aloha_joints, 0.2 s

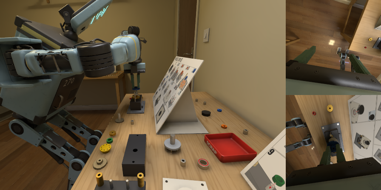R joints 124 20 -81 100 -88 99 -10, 486 -43 123, 0 0 -100, 100 0 0, 18. L joints 136 66 -74 109 105 -114 47, 448 363 247, 0 0 -100, 0 -100 0, 110. Torso joints 304. Base. Camera 570 -757 297, -6 95 -30, 100 5 -5
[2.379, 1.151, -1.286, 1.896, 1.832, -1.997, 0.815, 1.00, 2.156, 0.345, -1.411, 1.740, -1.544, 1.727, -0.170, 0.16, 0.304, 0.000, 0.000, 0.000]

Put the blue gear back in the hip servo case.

[2.378, 1.152, -1.286, 1.896, 1.831, -1.996, 0.814, 1.00, 2.141, 0.349, -1.421, 1.747, -1.560, 1.714, -0.171, 0.11, 0.304, 0.000, 0.000, 0.000]
